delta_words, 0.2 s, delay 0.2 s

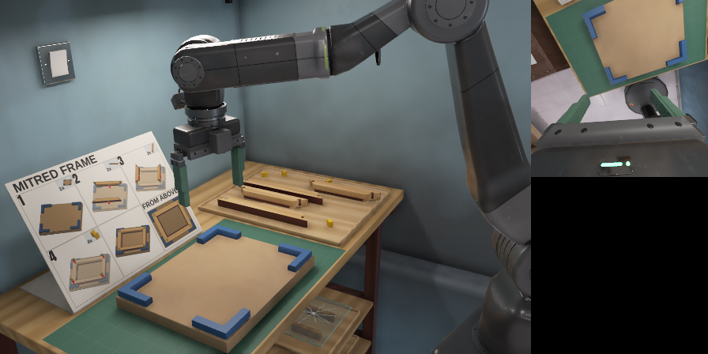R -106 353 839, 0 100 0, 72 0 69, 110. Base. Camera 1470, -1 37 93, 100 3 0

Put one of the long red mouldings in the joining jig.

R away 3 tipaway 0 B565440500
